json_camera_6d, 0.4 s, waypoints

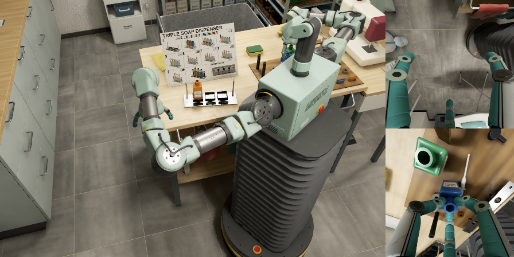R 535 -417 1844, 4 67 74, 21 72 -66, 18, tips 0 -16 146, 15 9 146, -14 8 145. L -145 -1 1248, 4 67 74, 72 -53 44, 142, tips 0 82 147, 71 -41 147, -71 -41 147. Base. Camera 1231, -4 -67 -74
{"right": {"position": [0.535, -0.417, 1.844], "rotation": [0.976, -0.185, 0.115, 0.214, 0.717, -0.664], "gripper": 0.018, "thumb": [0.000, -0.016, 0.146], "index": [0.015, 0.009, 0.146], "middle": [-0.014, 0.008, 0.145]}, "left": {"position": [-0.145, -0.001, 1.248], "rotation": [-0.691, -0.512, 0.510, 0.721, -0.532, 0.444], "gripper": 0.142, "thumb": [0.000, 0.082, 0.147], "index": [0.071, -0.041, 0.147], "middle": [-0.071, -0.041, 0.147]}, "base": [0.000, 0.000, 0.000]}

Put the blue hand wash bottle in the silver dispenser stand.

{"right": {"position": [0.517, -0.453, 1.790], "rotation": [0.968, -0.210, 0.139, 0.248, 0.709, -0.660], "gripper": 0.002, "thumb": [0.000, 0.004, 0.135], "index": [-0.009, -0.005, 0.129], "middle": [0.009, -0.005, 0.130]}, "left": {"position": [-0.145, -0.002, 1.248], "rotation": [-0.691, -0.512, 0.510, 0.721, -0.533, 0.443], "gripper": 0.142, "thumb": [0.000, 0.082, 0.147], "index": [0.071, -0.041, 0.147], "middle": [-0.071, -0.041, 0.147]}, "base": [0.000, 0.000, 0.000]}
